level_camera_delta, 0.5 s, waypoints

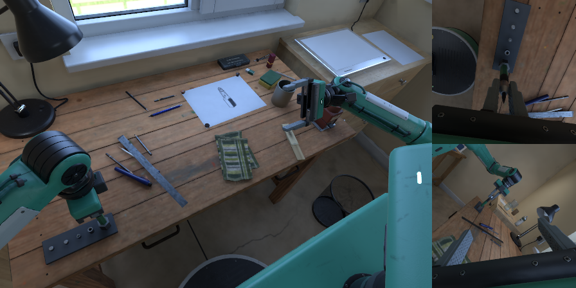R 271 463 484, -88 0 -48, -24 -87 44, 110. L -199 563 206, 0 100 1, -53 -1 85, 15. Base. Camera 699, 11 80 59, 99 -14 0

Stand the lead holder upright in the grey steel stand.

R500500500 L500510500500500500485 B500500500
